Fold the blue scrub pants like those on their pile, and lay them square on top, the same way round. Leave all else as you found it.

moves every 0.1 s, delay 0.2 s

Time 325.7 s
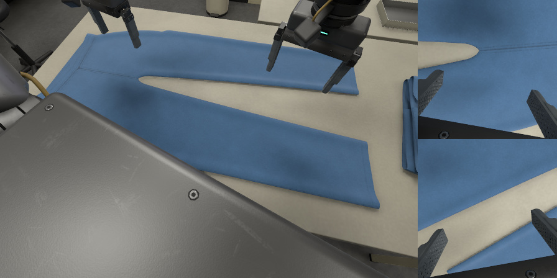C563 R546577325500600500413500550110e589497281 L438588374500600500413500550110e395499335 E530563

hold
E491499
E468496
E436491
E401487
E373483
E357481
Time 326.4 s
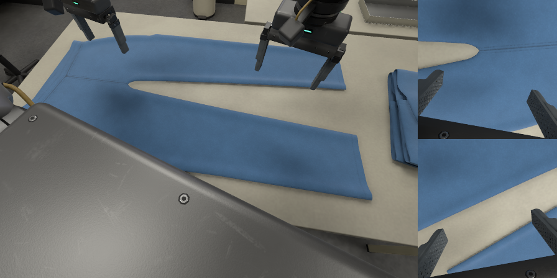C562 R533577331500600500407500537110e581497293 L419589364500600500407500537110e381499318 E522562

E354481
E365482
E390485
E426490
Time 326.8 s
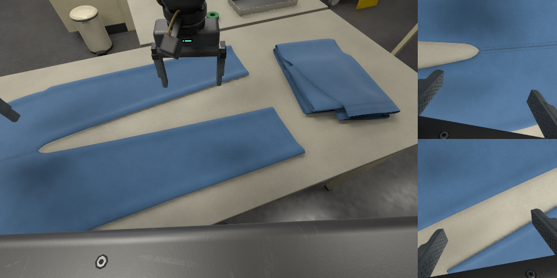C558 R475578332500600500402500481110e536498326 L362590298500600500402500481110e355501239 E489558

hold
hold
hold
hold
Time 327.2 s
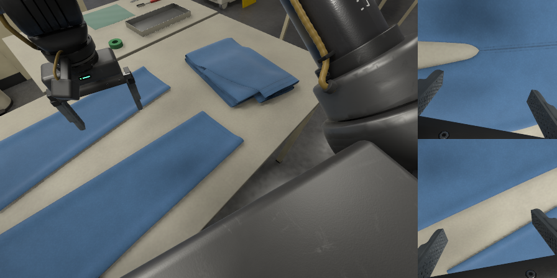C555 R445579319500600500413500451110e505499333 L348591251500600500413500451110e360501193 E471555

hold
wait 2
B500500505
B500500519
L500500499 B500500538
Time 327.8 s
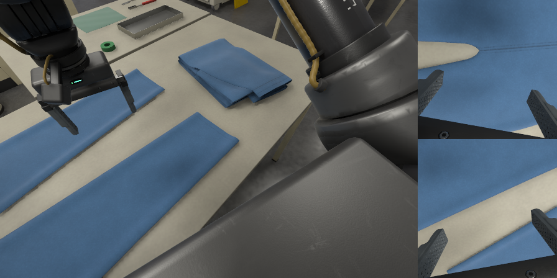C555 R445579318500600500413500450110e504499332 L348591249500600500413500450110e361501191 E470555

B500500554
R498499497 L499500497 B500500564
B500500568
B500500564
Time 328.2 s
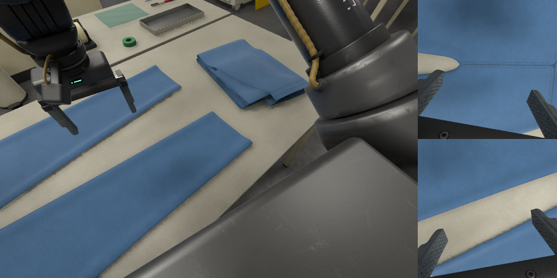C555 R444579318500600500413500450110e504499332 L348591249500600500413500450110e361501191 E470555

R501500501 L501500500 B500500553
B500500537
B500500519
L501499502
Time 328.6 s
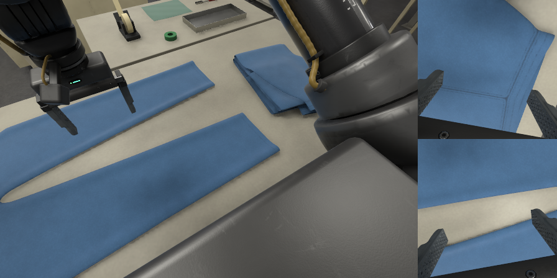C555 R444579318500600500413500450110e504499333 L348591249500600500413500450110e361502191 E470555

R502500502 L501499503
R502500501
hold
hold
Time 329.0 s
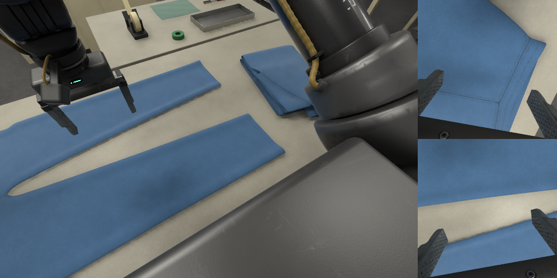C555 R445579318500600500413500450110e504499332 L348591249500600500413500450110e360501191 E470555

hold
hold
hold
E512499
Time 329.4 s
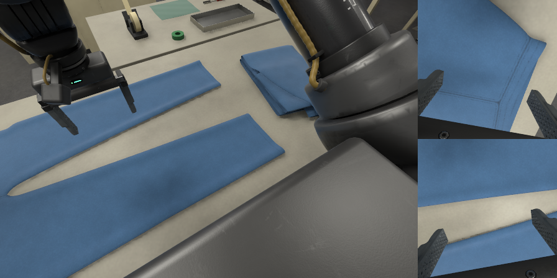C555 R445579318500600500413500450110e504499333 L348591249500600500413500450110e361501192 E470555

E537498
E571497
E605495
E631494
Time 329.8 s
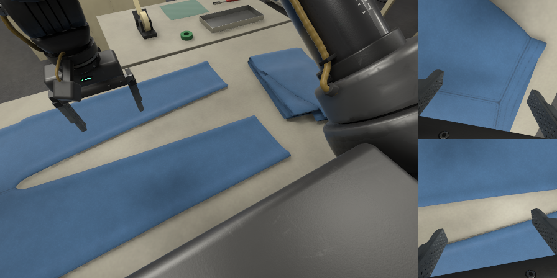C555 R451579322500600500410500457110e512499332 L350591260500600500410500457110e358501202 E474555

E645493
E644493
E630493
E603494
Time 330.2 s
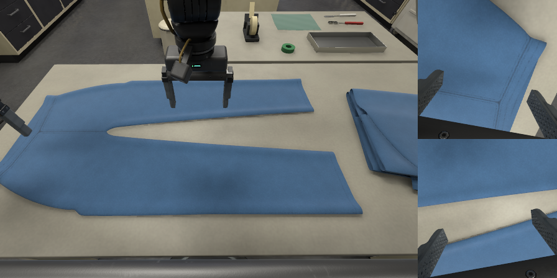C553 R510579333500600500401500515110e565500307 L392591340500600500401500515110e365502287 E509553

E567496
hold
hold
hold
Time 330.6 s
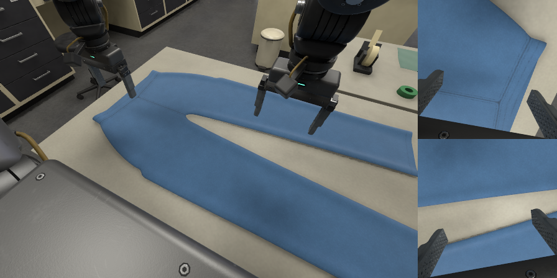C552 R544580323500600500413500549110e588500280 L436592370500600500413500549110e393502330 E529552

hold
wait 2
R506501498500503499500e501495496
R512502497501506497500e502491493
R518503496501509496500e502488490
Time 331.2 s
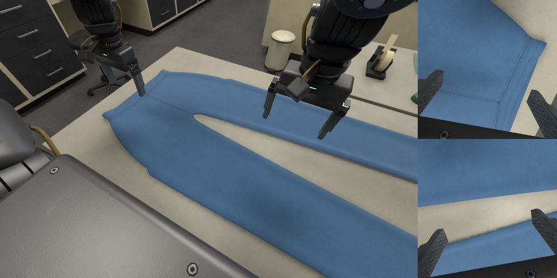C552 R546580322500600500413500550110e588500278 L438592371500600500413500550110e394502332 E530552

R519504495501510496500e502488490
R522504495501511496500e502488490
R523505495502512495500e503489490
R525505494502513495500e505493492
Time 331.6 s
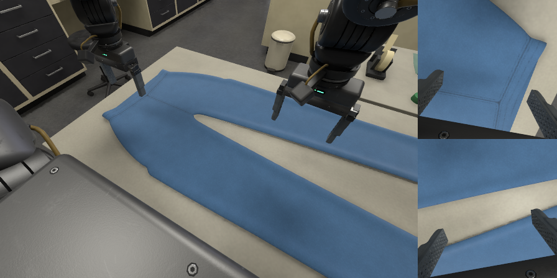C552 R553581321505600501420504560110e589495274 L438591371500600500413500550110e394502332 E530552

R526506494501514495500
R528506494501514494500
R530507493501515494500
R530506493502515494500e504495494
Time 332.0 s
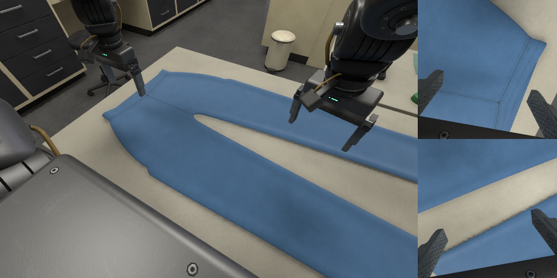C552 R563583319512599501433507574110e592494272 L438592371500600500413500550110e394502332 E530552

R531506493502516493500e502494494
R531506492502516493500e503497496
R532507491502516493500e507502498
R533508492502517493500
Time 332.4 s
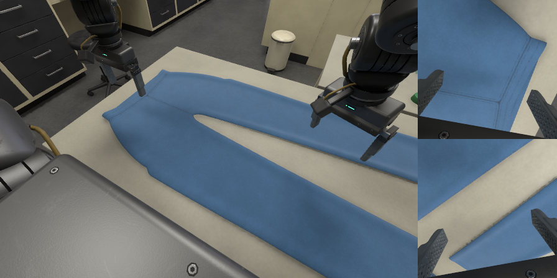C552 R575586316521598500451511587110e594493270 L438592371500600500413500550110e394502332 E530552

R534508492502517493500
R533508492501517493500
R533507492502517493500
R533507492502517493500
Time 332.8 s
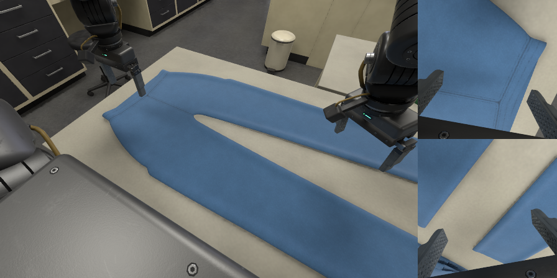C552 R588589313530595496474512596110e598495269 L438592371500600500413500550110e394502332 E530552

R532507492502516493500
R532507492501516493500e499501501
R532506492502516493500e497499500
R530505492502516493500e500501501
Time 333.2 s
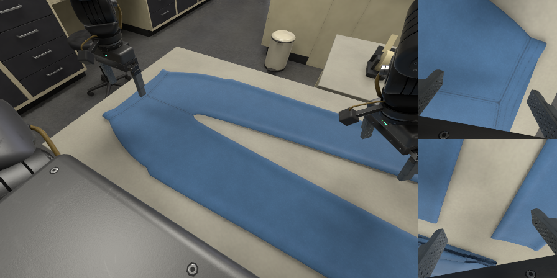C552 R601592310537592491498511599110e600497270 L438592371500600500413500550110e394502332 E530552

R529506492502515494500
R529507493501514494500
R528507493501514494500
R525506494502513494500
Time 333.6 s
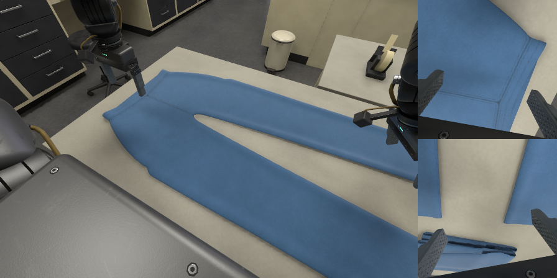C552 R612594307542589485518508598110e601498270 L438592371500600500413500550110e395502332 E530552

R524505495502512495500
R522504495501511495500
R520504495501511496500
R518504495501510496500
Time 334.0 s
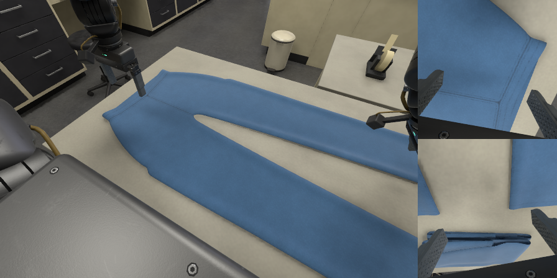C552 R624597304546586478538504592110e605503271 L438592371500600500413500550110e394502332 E530552

R516503496501508497500
R510502498
R504501499500502499500
R500500500500500499500
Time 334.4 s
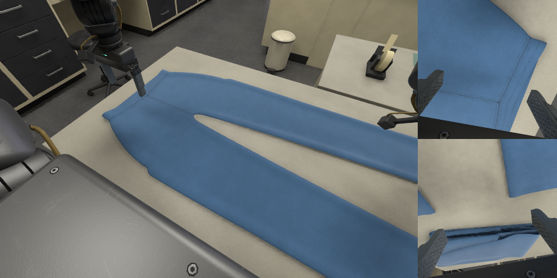C552 R631599302546584473550501587110e606505272 L438592371500600500413500550110e394502332 E530552

hold
hold
hold
R500500501501501500500
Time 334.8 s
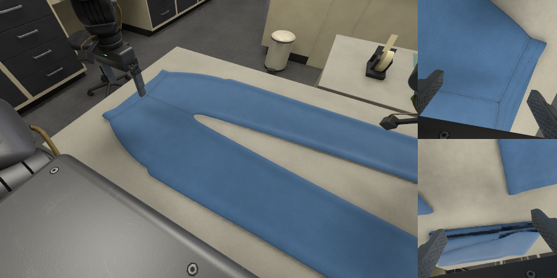C552 R631599302547584473550500587110e606506272 L438592371500600500413500550110e394502332 E530552

R500501502503503500500
R500502503504506499500
R500502504506508499500
R500502505508510498500
R500503506510513498500e502501499
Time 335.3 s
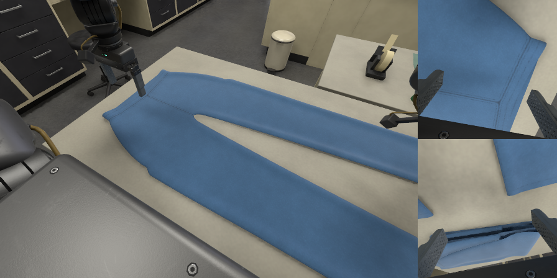C552 R631599303546585473555496584110e607506272 L438592371500600500413500550110e394502332 E530552

R500504508511516498500e502502499
R500504509513518498500e504503499
R500504510514520498500e507504498
R500505511516523498500e507505498
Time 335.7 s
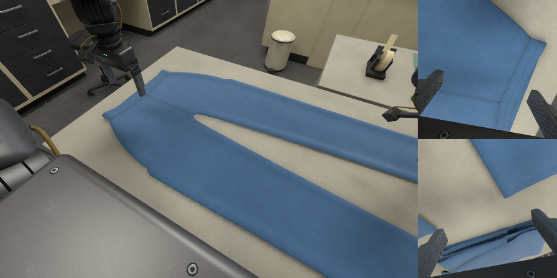C552 R631600306544587477569484570110e608507272 L438591371500600500413500550110e394502332 E530552

R501505513517525498500e508506498
R501505513518528498500e508506497
R501504514518530499500e509506497
R502505514519532499500e509507497
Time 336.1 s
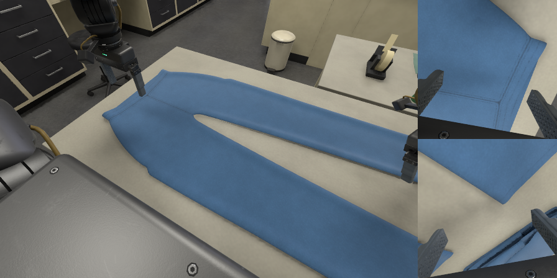C552 R631602311540590483587469539110e611509271 L438591371500600500413500550110e394502332 E530552

R503504516520534499500e510507497
R503504516520536500500e510508496
R504503516520538501500e510507495
R505503516520539502500e510508495
